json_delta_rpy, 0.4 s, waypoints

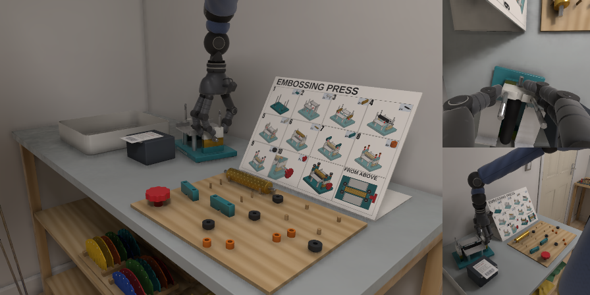R 793 -53 98, -2 0 -100, -100 -2 2, 50, tips 0 -37 176, 15 22 175, -15 48 179. Base. Camera 107 -975 389, 58 76 -29, 79 -61 0

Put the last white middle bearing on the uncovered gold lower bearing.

{"arm": {"position": {"x": 0.0, "y": 0.0, "z": 0.4}, "grip": 0.37, "thumb": {"thumb_x": 0.0, "thumb_y": -4.2, "thumb_z": 0.1}, "index": {"index_x": 0.0, "index_y": 4.2, "index_z": 0.0}, "middle": {"middle_x": 0.0, "middle_y": 4.1, "middle_z": 0.0}}}
